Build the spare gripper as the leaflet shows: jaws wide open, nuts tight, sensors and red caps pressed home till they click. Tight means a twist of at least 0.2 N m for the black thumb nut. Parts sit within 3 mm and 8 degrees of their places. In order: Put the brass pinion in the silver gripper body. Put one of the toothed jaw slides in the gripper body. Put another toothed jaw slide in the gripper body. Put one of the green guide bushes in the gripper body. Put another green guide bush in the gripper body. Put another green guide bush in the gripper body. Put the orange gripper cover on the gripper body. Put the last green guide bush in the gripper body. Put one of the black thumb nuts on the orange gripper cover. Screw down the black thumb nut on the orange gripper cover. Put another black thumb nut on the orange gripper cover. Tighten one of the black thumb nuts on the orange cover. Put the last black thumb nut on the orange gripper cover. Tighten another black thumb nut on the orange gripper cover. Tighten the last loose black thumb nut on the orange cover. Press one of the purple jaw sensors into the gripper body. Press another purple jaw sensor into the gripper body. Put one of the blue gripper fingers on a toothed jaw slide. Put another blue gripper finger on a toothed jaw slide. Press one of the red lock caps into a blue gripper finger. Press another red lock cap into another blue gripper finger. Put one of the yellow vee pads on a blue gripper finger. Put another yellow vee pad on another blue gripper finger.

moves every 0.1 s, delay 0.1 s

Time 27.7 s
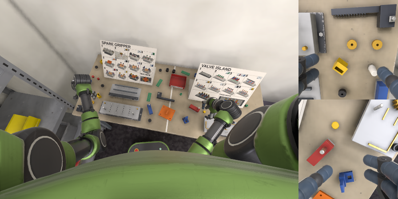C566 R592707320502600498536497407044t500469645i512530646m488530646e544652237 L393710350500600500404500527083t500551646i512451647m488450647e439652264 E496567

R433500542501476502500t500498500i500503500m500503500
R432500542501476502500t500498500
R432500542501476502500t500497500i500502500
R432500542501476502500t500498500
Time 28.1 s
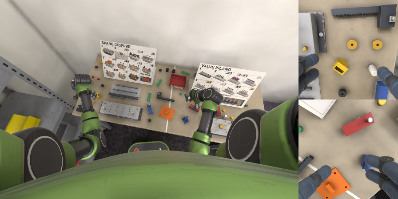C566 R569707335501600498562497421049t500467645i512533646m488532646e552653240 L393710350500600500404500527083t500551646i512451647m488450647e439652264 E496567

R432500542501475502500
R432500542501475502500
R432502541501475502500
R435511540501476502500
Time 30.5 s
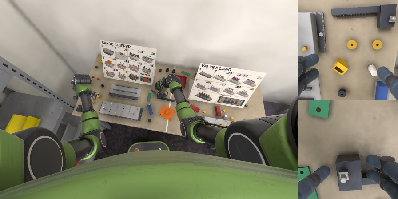C566 R522735364499600500597500477051t500465645i512533646m488533646e552650280 L393710349500600500404500527083t500551646i512451647m488450647e440652263 E496567

Rt500505500i500495500m500496500
hold
Rt500505500m500496500
Rt500505500i500495500m500496500
Rt500505500i500495500m500496500
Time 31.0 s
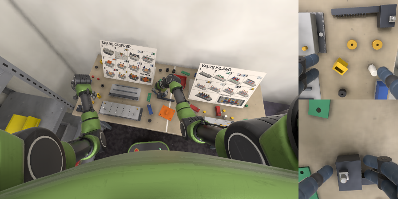C566 R522735364499600500597500477043t500470645i512529646m488530646e552650280 L393710349500600500404500527083t500551646i512451647m488450647e440652263 E496567

Rt500505500i500495500m500496500
Rt500505500i500495500m500496500
Rt500505500i500495500m500496500
Rt500505500i500501500m500496500
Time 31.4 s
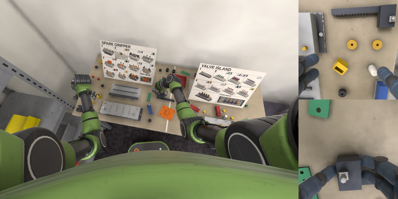C566 R522735364499600500597500477032t500476646i512525647m488525646e552650280 L393710349500600500404500527083t500551646i512451647m488450647e440652263 E496567

Rt500501500i500499500m500501501
Rt500512496i500490497m500492498
Rt500523489i500479493m500482494
Rt500532483i500473489m500475490
Rt500530485
Rm500475490
Ri500473490
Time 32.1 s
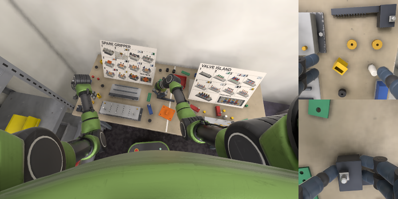C566 R522736364500600500597500477027t500479644i512524646m488523646e552650280 L393710349500600500404500527083t500551646i512451647m488450647e440652263 E496567

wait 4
R501498500
hold
hold
R501498499
hold
hold
R501474499 L479496486500497500500t500496500i500505500m500505500
R501451499 L458495473500494500500t500491500i500509500m500509500
R500437499 L441500463500492500500t500489500i500512500m500512500
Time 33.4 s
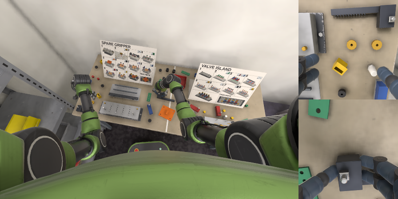C566 R522731364499600500597501477027t500479644i512524646m488524646e553651277 L390709347500600500403501525080t500549646i512453647m488452647e438652261 E496567

R500436498 L440511461500491500500t500489500i500512500m500512500
R500444498 L454528469500492501500t500496500i500503500m500503500
R500454499 L472540481500493501500t500485497i500511498m500511498
R501472500 L489534492t500497500i500502500m500502500
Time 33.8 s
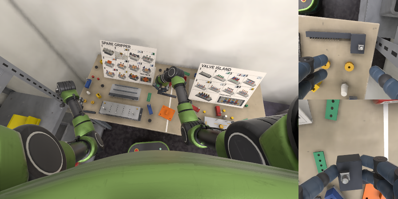C566 R522713365499600501597501477027t500479644i512524647m488524646e553652275 L372713336501600500401501516058t500539646i512463647m488463647e436652261 E496567

R501486500 Lt500487498i500511499m500511499
Lt500503501i500498501m500499501
L501500498
Lt500506501
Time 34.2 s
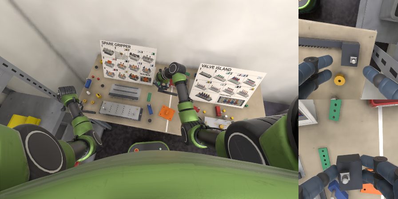C566 R523706364499600500597501477027t500479644i512524647m488524646e553652274 L369722334500600500401500512042t500529645i512470646m488470646e435652261 E496567

Li500498500
hold
R500499499
hold
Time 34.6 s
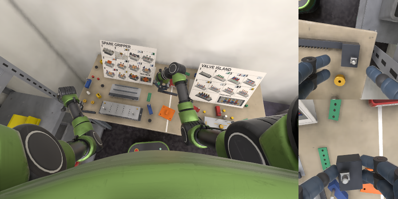C566 R522706364499600500597501477027t500479644i512524647m488524646e553652275 L369722334500600500401500512051t500535645i512466647m488467647e435652261 E496567

hold
hold
L500508502
Rt500528487i500472489m500474489 L499519504
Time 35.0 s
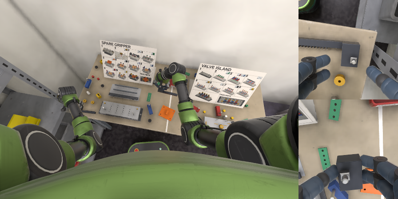C566 R522706364499600500597501477027t500479644i512524647m488524646e553652274 L369722334500600500401500512051t500535645i512466647m488467647e434652261 E496567

L499528504
L499531502
L500525500
L501516499
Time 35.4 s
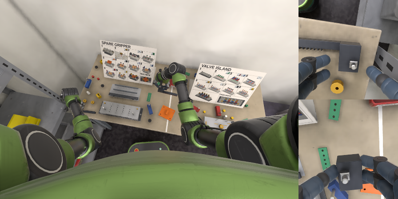C566 R522706364499600500597501477027t500479644i512524646m488524646e553652274 L369730336500600500401500512051t500535645i512466647m488467647e433651265 E496567

L501508499
L501504499
hold
hold
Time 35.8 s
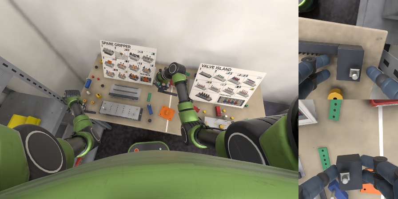C566 R522706364499600500597501477027t500479644i512524646m488524646e553652274 L369735336500600500401500512051t500535645i512466647m488467647e432651266 E496567

hold
Lt500496500i500504500m500505500
Lt500495500i500505500
Lt500495500i500505500m500505500
Lt500495500i500505500m500506500
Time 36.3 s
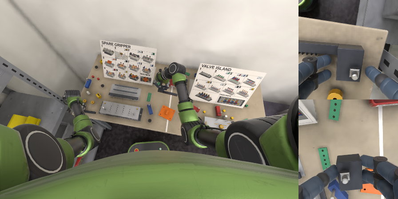C566 R522706364499600500597501477027t500479644i512524646m488524646e553652274 L369735336500600500401500512046t500532646i512469647m488470647e432650266 E496567

Lt500495500i500505500m500506500
Lt500495500i500505500m500506500
Lt500495500i500505500m500506500
Lt500498500i500505500m500506500
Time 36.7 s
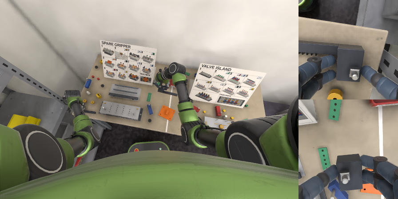C566 R522706364499600500597501477027t500479644i512524646m488524646e553652274 L369735336500600500401500512034t500526646i512474647m488476647e432650266 E496567

Lt500501500i500505500m500501500
Lt500498499i500501499m500502499
Lt500486495i500509497m500511496
Rt500527488m500473489 Lt500474489i500517493m500520492
Lt500467484i500524490m500526489
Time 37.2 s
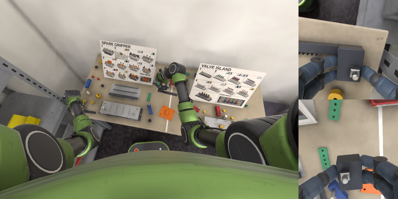C566 R522706364499600500597501477027t500479644i512524646m488524646e553652274 L369735336500600500401500512029t500525645i512478646m488478647e432650266 E496567

hold
R501498499 Lt500469486i500524491
hold
L501497499
L502496499
hold
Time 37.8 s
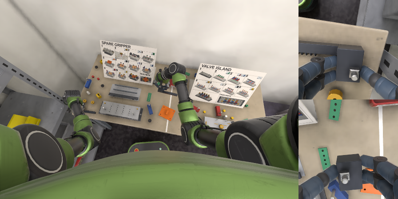C566 R522706364499600500597501477027t500479644i512524646m488524646e553652274 L369735336500600500401501512027t500523644i512478646m488479646e432650266 E496567

hold
hold
L501474499
L501450500
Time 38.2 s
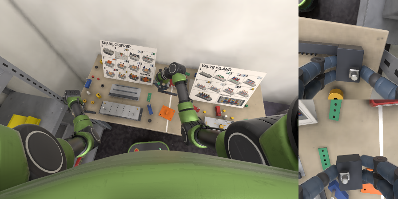C566 R522706364499600500597501477027t500479644i512524646m488524646e553652274 L369735336500600500401500512027t500523644i512478646m488479646e432651265 E496567

L504432500500498501500
L511428501500496500500
L525436505500495500500
L541449509500494499500t500471486i500526489m500527489
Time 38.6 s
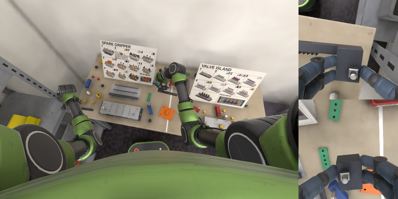C566 R522706364499600500597501477027t500479644i512524646m488524646e553652274 L371713336499600501400499510027t500522644i512478647m488478647e436652261 E496567

L555469512499494499500
L564485515499494499500
L569496515499494499500
L570501516500494499500
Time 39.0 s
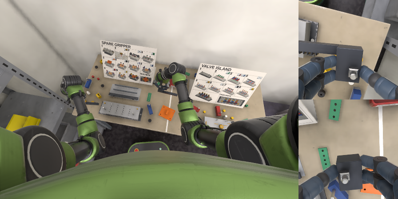C566 R522706364499600500597501477027t500479644i512524646m488524646e553652274 L386703340499600500400499503027t500522644i512478647m488478647e439653260 E496567

L570502515500494499500
L568503515500494499500
L562502514500495499500
L551501512500496499500
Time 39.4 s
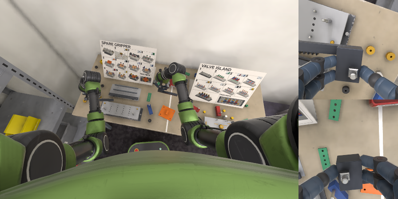C566 R522706364499600500597501477027t500479644i512524646m488524646e553652274 L410705346499600500400499496027t500522644i512478647m488478647e443653261 E496567

L533500507500497499500
hold
Rt500526489m500473488
hold
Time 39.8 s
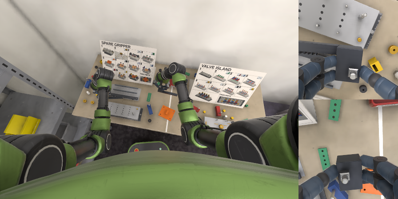C566 R522706364499600500597501477027t500479644i512524646m488524646e553652274 L424705350499600501400499492027t500522644i512478647m488478647e445652264 E496567

L500498498
Lt500472488
B498496499
B493489496
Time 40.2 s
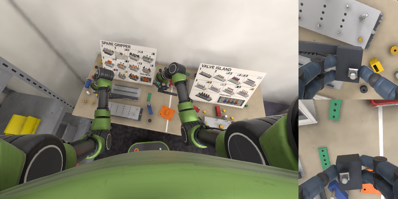C566 R522706364499600500597501477027t500479644i512524646m488523646e553652274 L424706350500600501400500492027t500522644i512478647m488478647e446652264 E496567

B488481493
B483474490
B479467487
B475460485
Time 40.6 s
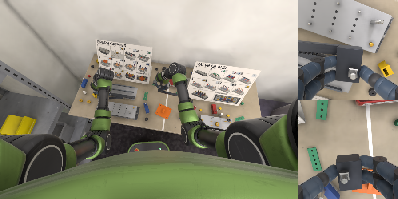C567 R524706363500600500597500477027t500479644i512523646m488523646e555652273 L425706349500600500400500492027t500522644i512478647m488478647e448652262 E496567

B471455483
B468451482
B466447480
B464444479
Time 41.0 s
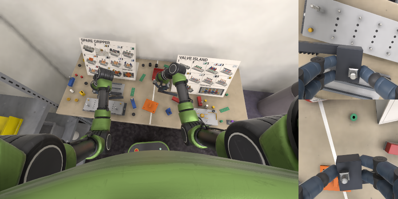C567 R523706364499600500597501477027t500479644i512523646m488523646e557652272 L424706349500600500400500492027t500522644i512478647m488478647e449652262 E496567

B463443478
B462442478
B463442478
B464444479
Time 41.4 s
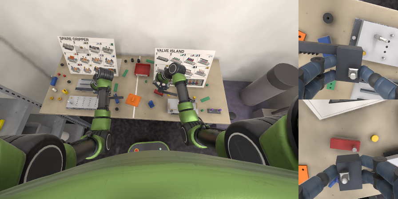C567 R522706364499600500597501477027t500479644i512523646m488523646e553652274 L424706349500600500400500492027t500522644i512478647m488478647e445652263 E496567

B466447480
B468451482
B471455483
Li500527488m500528488 B475460485
